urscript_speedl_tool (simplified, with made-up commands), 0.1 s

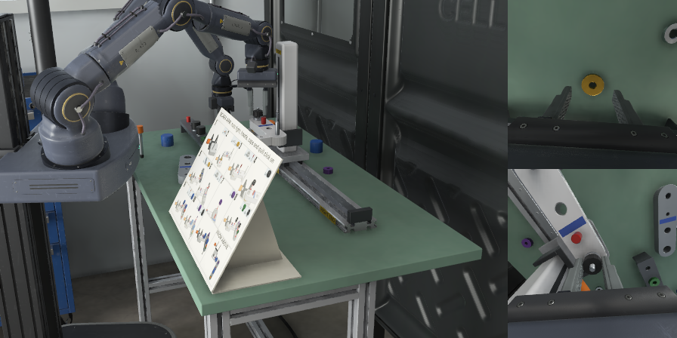R 4 475 1784, 0 100 0, -100 0 9, 28. L -114 615 2071, 0 100 0, 33 0 -94, 63. Base. Camera 664, -1 34 94, 100 2 0

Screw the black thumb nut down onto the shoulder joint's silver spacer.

right: speedl(in_tool([-0.006, -0.002, 0.001, 0.00, 0.00, 0.45]), a=5)
right: rq_move(155)
left: speedl(in_tool([0.000, 0.000, 0.000, 0.00, 0.00, 0.00]), a=5)
left: rq_move(108)
set_base([0.000, 0.000, 0.00])
